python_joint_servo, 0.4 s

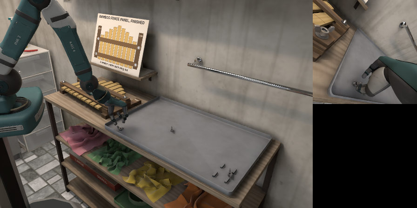R joints -2 25 140 -23 -13, 476 24 50, 3 -13 -99, 98 22 0, 12, tips 16 28 125, 16 66 125, 6 44 74. Torso joints 618. Base. Camera 399 -974 650, 22 86 -46, 97 -25 0
arm.servo_j([-0.039, 0.441, 2.449, -0.403, -0.225])
arm.gripper.move(0.012)
arm.move_thumb(0.016, 0.028, 0.125)
arm.move_index(0.016, 0.066, 0.125)
arm.move_middle(0.006, 0.044, 0.074)
torso.move(0.618)
base.move(0.000, 0.000, 0.000)

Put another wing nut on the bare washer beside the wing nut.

arm.servo_j([-0.033, 0.463, 2.445, -0.425, -0.231])
arm.gripper.move(0.013)
arm.move_thumb(0.015, 0.027, 0.125)
arm.move_index(0.015, 0.067, 0.126)
